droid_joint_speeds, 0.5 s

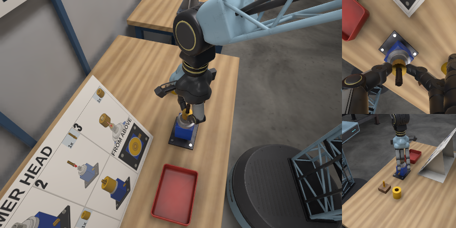R joints -41 47 -58 114 53 51 17, 654 -26 135, 0 0 -100, 45 -89 0, 24, tips 0 -25 175, 30 106 172, 0 22 177, -30 105 172. Torso joints 518. Camera 696 323 618, 2 -57 -82, -100 -6 2

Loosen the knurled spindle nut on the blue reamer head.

[0.24, -0.21, 0.37, 0.01, -0.33, -0.22, -1.52, 0.94, 0.000, 0.000, 0.000, 0.000, 0.000, 0.000, 0.000, 0.000, 0.000, 0.000, -0.012, 0.004, 0.001]
